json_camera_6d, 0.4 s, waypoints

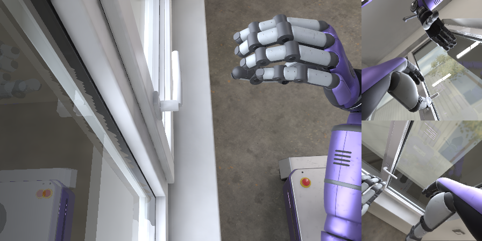R 169 -408 654, 7 44 89, -100 5 6, 168, tips 26 -18 216, 37 182 218, 7 183 219, -22 184 213, -49 181 180. L 127 -123 695, -100 5 6, 7 45 89, 71, tips 26 -33 218, 37 -130 219, 7 -130 219, -22 -131 212, -48 -135 191. Camera 1842, -7 -44 -89
{"right": {"position": [0.169, -0.408, 0.654], "rotation": [0.022, 0.895, -0.445, -0.997, 0.052, 0.056], "gripper": 0.168, "thumb": [0.026, -0.018, 0.216], "index": [0.037, 0.182, 0.218], "middle": [0.007, 0.183, 0.219], "ring": [-0.022, 0.184, 0.213], "little": [-0.049, 0.181, 0.180]}, "left": {"position": [0.127, -0.123, 0.695], "rotation": [-0.021, -0.893, 0.449, 0.072, 0.447, 0.892], "gripper": 0.071, "thumb": [0.026, -0.033, 0.218], "index": [0.037, -0.130, 0.219], "middle": [0.007, -0.130, 0.219], "ring": [-0.022, -0.131, 0.212], "little": [-0.048, -0.135, 0.191]}}

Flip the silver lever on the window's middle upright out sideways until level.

{"done": true}
